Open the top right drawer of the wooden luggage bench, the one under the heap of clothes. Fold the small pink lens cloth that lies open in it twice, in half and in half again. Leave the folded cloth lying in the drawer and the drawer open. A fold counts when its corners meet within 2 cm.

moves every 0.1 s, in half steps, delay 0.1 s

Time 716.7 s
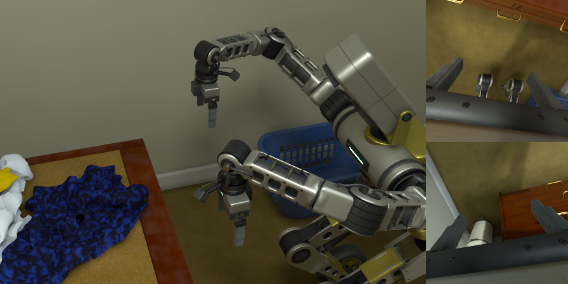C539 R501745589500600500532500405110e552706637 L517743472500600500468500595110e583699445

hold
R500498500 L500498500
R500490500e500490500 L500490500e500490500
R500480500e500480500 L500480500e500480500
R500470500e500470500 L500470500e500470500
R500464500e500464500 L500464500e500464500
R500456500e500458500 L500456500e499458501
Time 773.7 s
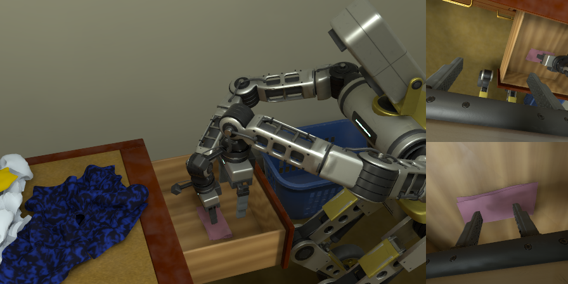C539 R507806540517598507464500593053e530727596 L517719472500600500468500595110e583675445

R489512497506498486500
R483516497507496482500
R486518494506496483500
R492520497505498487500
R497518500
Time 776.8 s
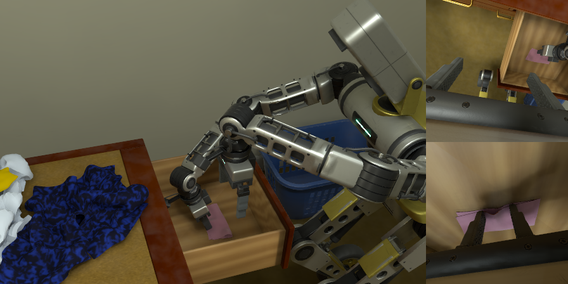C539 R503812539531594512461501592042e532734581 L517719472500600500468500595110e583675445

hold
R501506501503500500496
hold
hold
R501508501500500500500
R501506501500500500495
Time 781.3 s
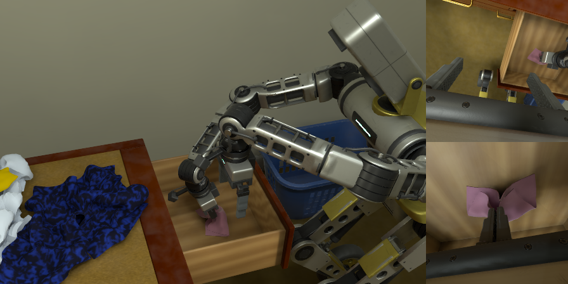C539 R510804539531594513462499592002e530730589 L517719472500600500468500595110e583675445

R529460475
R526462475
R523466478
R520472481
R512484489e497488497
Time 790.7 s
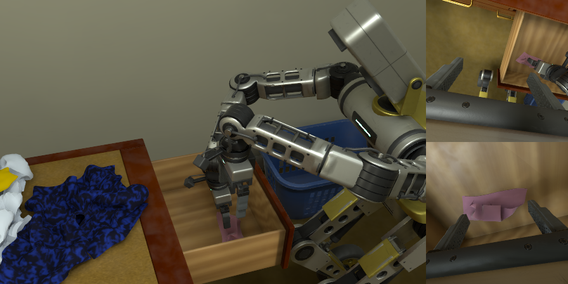C539 R516798535514599503477500597101e530726600 L517719472500600500468500595110e583675445

hold
R501502501500496503496
R501504501500492503484
R503506503498486504500
R507508504497478506487
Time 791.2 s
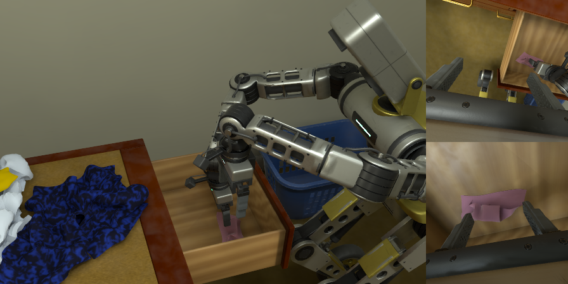C539 R516798535512599503473500596085e530726600 L517719472500600500468500595110e583675445

R508508506496472507500
R507508504496470507486
R507508504497470508500
R510510504497470508491
R508508503496474507500
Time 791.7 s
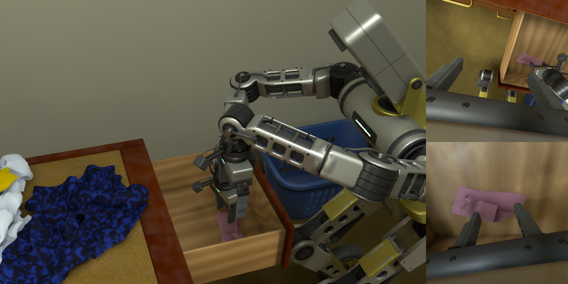C539 R519801537503600502445500584049e531726604 L517719472500600500468500595110e583675445

R506506503497478506497e501496510
R503504503498484504500
R501502501500492503500
hold
hold
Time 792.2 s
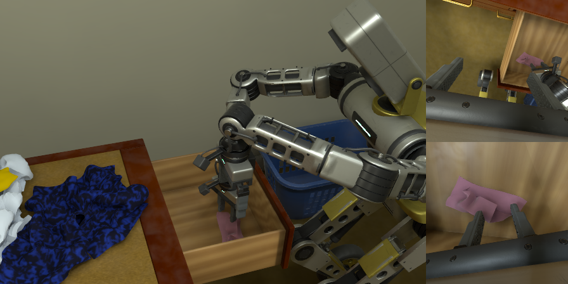C539 R520802537500600500435499576046e531726605 L517719472500600500468500595110e583675445

R500500500497500497500
R500502500492500494495
R499502501485498487500
R497504503481498483496
R496504501476498481500
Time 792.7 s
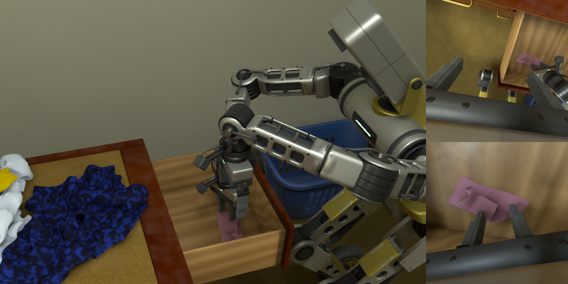C539 R519802537508599490435513575037e533727610 L517719472500600500468500595110e583675445

R497504503476498478495
R496502501475498477500
R496502501474498478497
R497502503475498480500
R499504501479498484500
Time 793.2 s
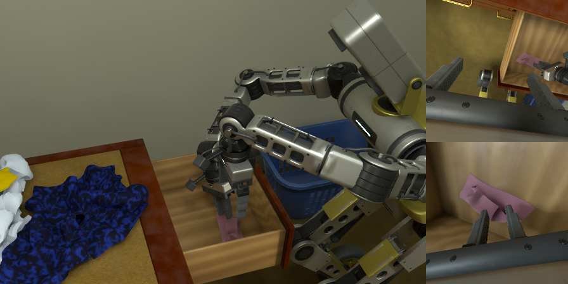C539 R518803538527592470439540568029e535731615 L517719472500600500468500595110e583675445

R504514496487498490500
R509522489494500494500
R512522486e497508489
R512520486500500500497e497504489
R510516487
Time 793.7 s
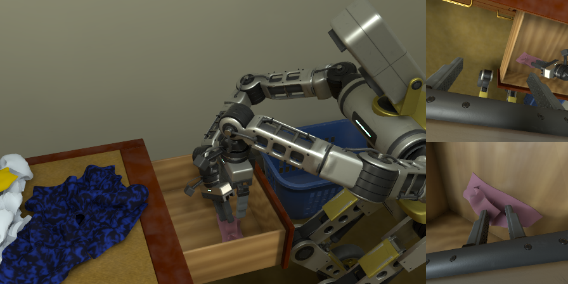C539 R520808536534586463442550564027e537735615 L517719472500600500468500595110e583676445

R509512492
R504506496
hold
hold
R501500499500500500474
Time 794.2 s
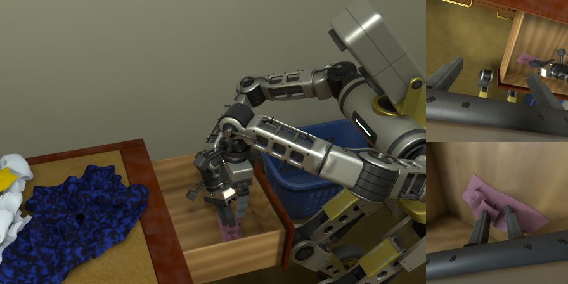C539 R522810534534586463442550564026e537737613 L517719472500600500468500595110e583675445

hold
hold
hold
R499500501
R496492507504498504500
R491480511507496507500
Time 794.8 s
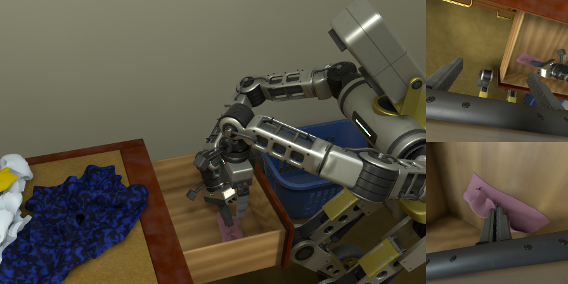C539 R521809534533587464441549564003e537736613 L517719472500600500468500595110e583675445

R488468514510496510500
R487460515512494513500
R488452511515492516500
R496446504517492514500
R500442500517494514500
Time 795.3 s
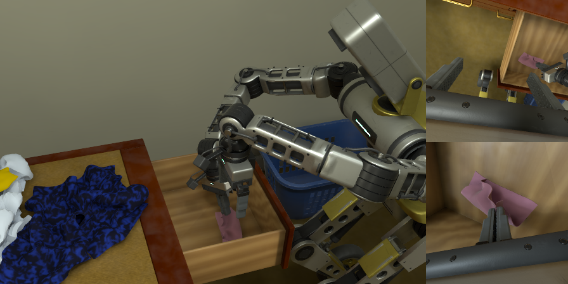C539 R519799537524594475433535565003e535730615 L517719472500600500468500595110e583675445

R501444499514494514500e487458493
R500458497511494512500
R499474499508496506500
R500488500
hold
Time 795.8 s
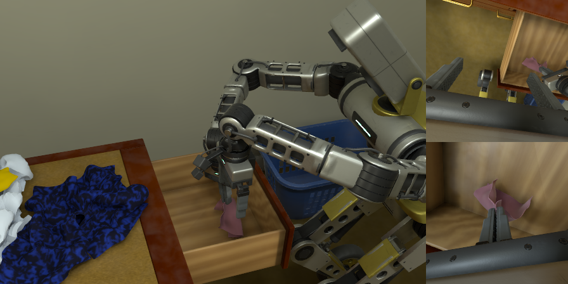C539 R519787537516598486427521565003e532721613 L517719472500600500468500595110e583675445

hold
hold
hold
hold
hold
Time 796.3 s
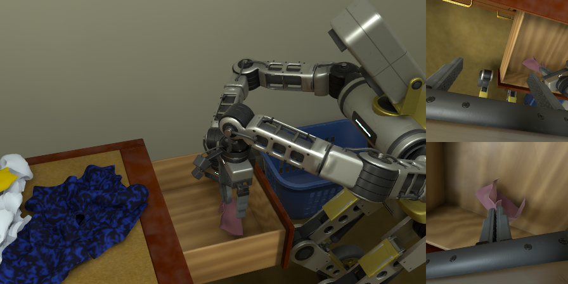C539 R519787537516598486427521565003e532721613 L517719472500600500468500595110e583675445

hold
hold
hold
hold
R500498500
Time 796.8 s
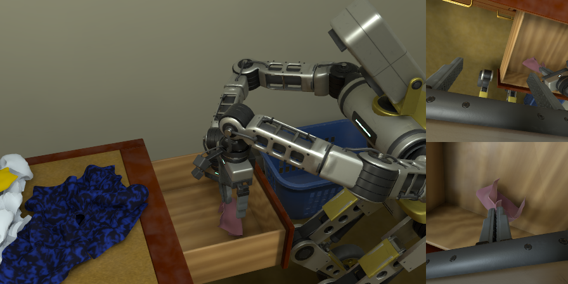C539 R519787537516598486427521565003e532721613 L517719472500600500468500595110e583675445

R503484497501498501500
R504468493503496506500
R506446489504494507500
R507430485506494506500
R510424482507492507500
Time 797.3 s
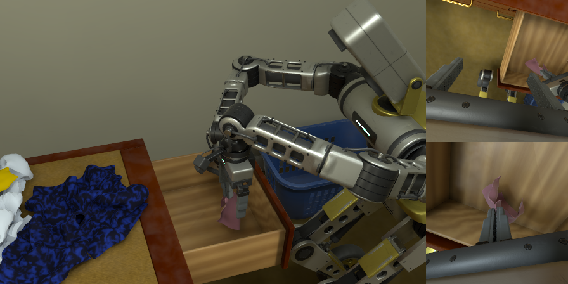C539 R520776535512599489424516563003e531716611 L517719472500600500468500595110e583675445

R510424485507492507500
R510424485507492507500e493454479 Le500500500
R510428485507492507500
R506448489
R503470494503498503500
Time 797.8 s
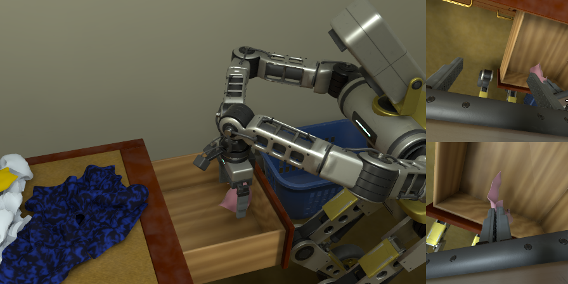C539 R523757531506600495419508558003e529705605 L517719472500600500468500595110e583675445

R500486497
hold
R500500500
hold
hold
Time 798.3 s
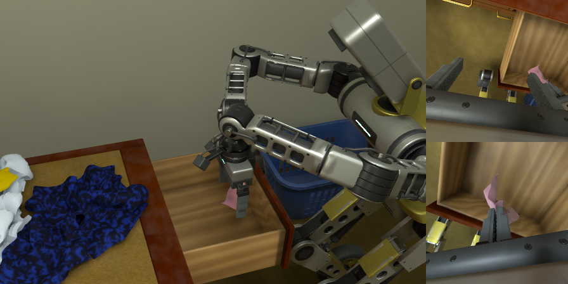C539 R523755531505600496419507558003e529704604 L517719472500600500468500595110e583675445

hold
hold
hold
hold
hold
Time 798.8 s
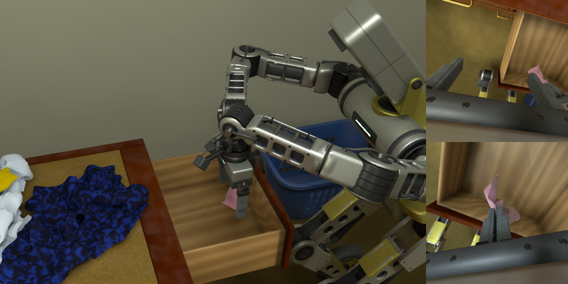C539 R523755531505600496419507558003e529704605 L517719472500600500468500595110e583675445

hold
hold
hold
hold
hold
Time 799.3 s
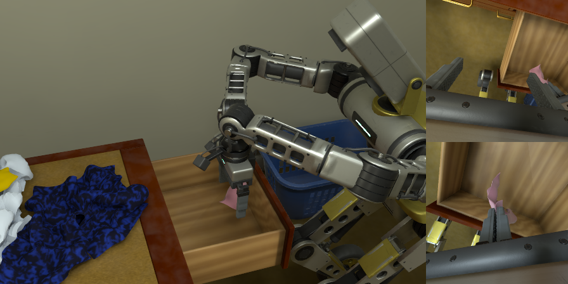C539 R523755531505600496419507558003e529704605 L517719472500600500468500595110e583675445

hold
hold
hold
hold
hold
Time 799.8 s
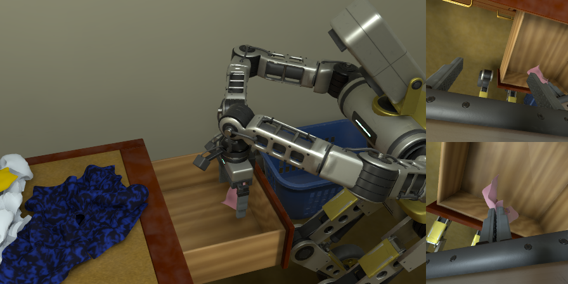C539 R523755531505600496419507558003e529704605 L517719472500600500468500595110e583675445

hold
hold
hold
hold
hold
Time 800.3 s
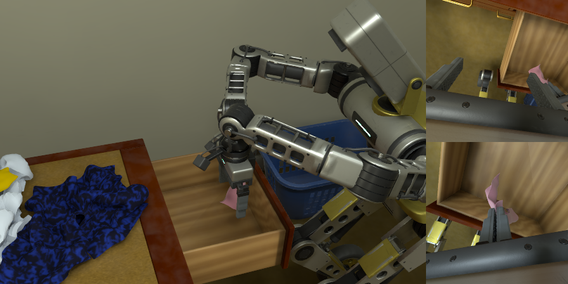C539 R523755531505600496419507558003e529704605 L517719472500600500468500595110e583675445

hold
hold
hold
hold
hold
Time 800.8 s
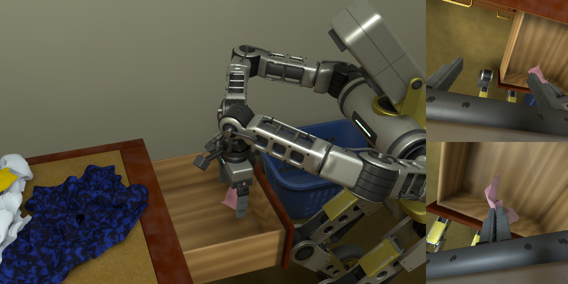C539 R523755531505600496419507558003e529704605 L517719472500600500468500595110e583675445

hold
hold
hold
hold
hold
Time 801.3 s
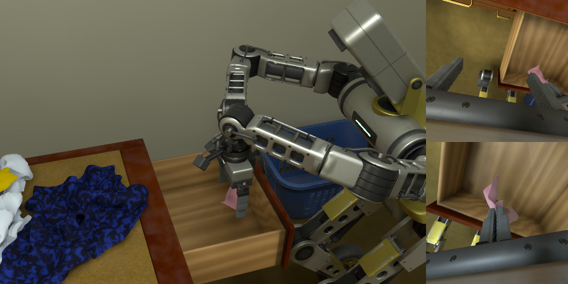C539 R523755531505600496419507558003e529704605 L517719472500600500468500595110e583675445

hold
hold
hold
hold
hold
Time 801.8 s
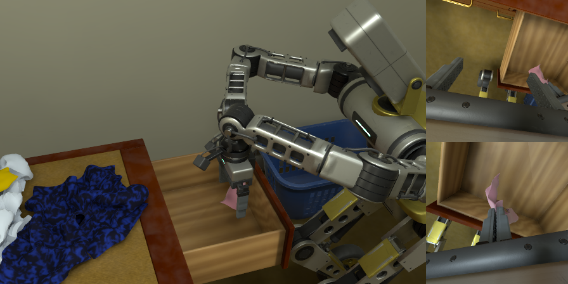C539 R523755531505600496419507558003e529704605 L517719472500600500468500595110e583675445

R487506507501500501500
R473510515
R454518527503504503500
R440524536504506504500
R433526540504504507500
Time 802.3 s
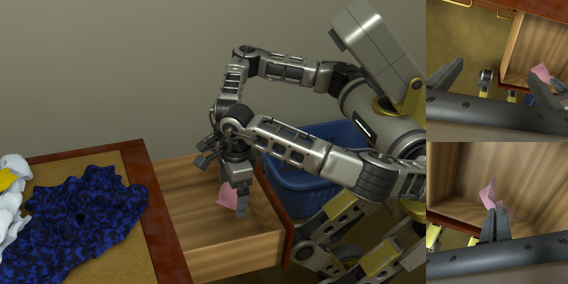C539 R513759536504600498420504560003e530706607 L517719472500600500468500595110e583675445

R431526538504504507500
R431526538506506506500
R430526540506506506500e501504504
R431524541504504507500e501504504
R434526538504504507500e500506500
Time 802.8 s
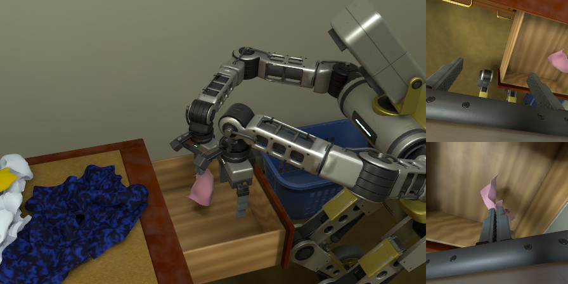C539 R494766547498600502423497564003e530708609 L517719472500600500468500595110e583675445

R441532531505504509500
R454536525505504509500
R483540508507500507500
R509542492507498507500
R522540482507496510500
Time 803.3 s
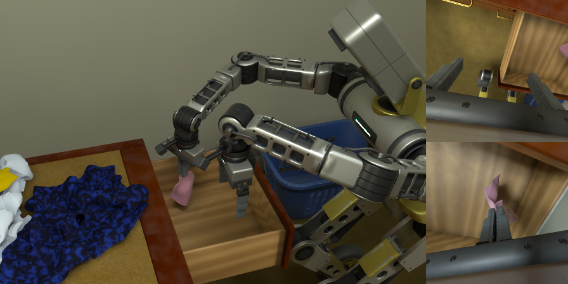C539 R486776551491599507424489564003e530712607 L517719472500600500468500595110e583675445

R524540482505496509500
R526538481506496506500
R527538479506498506500
R527536479506498506500
R529536481504496504500
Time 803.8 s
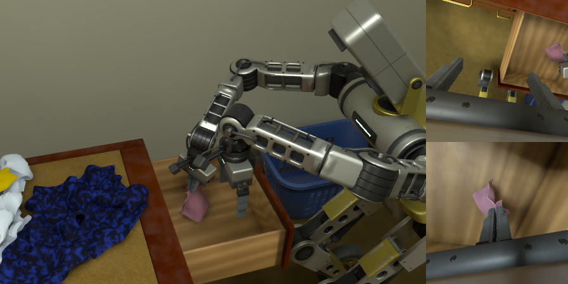C539 R493787546485598512423480561003e529717604 L517719472500600500468500595110e583675445

R529536481503496506500e498512483
R527536479504498507500e498510480
R527536479506498506500e498516474
R527536479504498504500e499518476
R527534479503496506500
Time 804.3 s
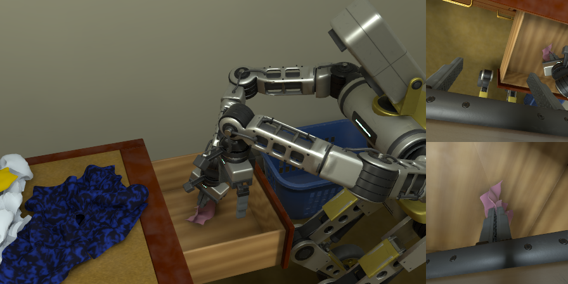C539 R501797540479597516423474558003e529721598 L517719472500600500468500595110e583675445

R527532479503496506500
R529528481504496504500
R529524481504496504500
R526524481503496503500
R526522481503494503500
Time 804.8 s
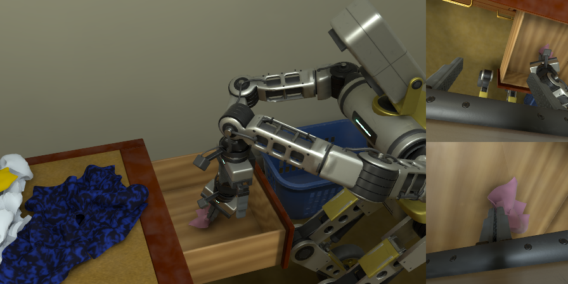C539 R508805535475595518422469554003e529725592 L517719472500600500468500595110e583675445

R526522481503494503500
R526522481501496504500
R523518484501496504500
R519512488
R510508493
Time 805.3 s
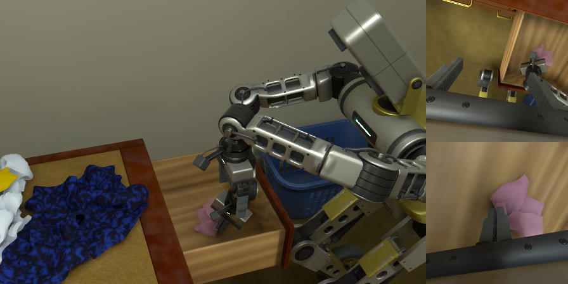C539 R515810530471594518421466551003e530729587 L517719472500600500468500595110e583675445

hold
hold
hold
R501498499500500497524
R503494497499500496500
R503490497496502493500
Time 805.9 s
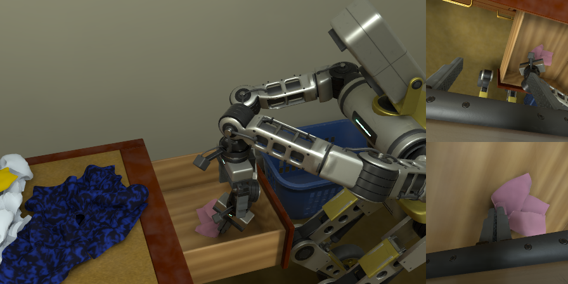C539 R516810530472594518421467551011e530729586 L517719472500600500468500595110e583675445

R504484496493504490505
R507474496488508484500
R509464497485514478522
R498458507486522480500
R488456517490530484523
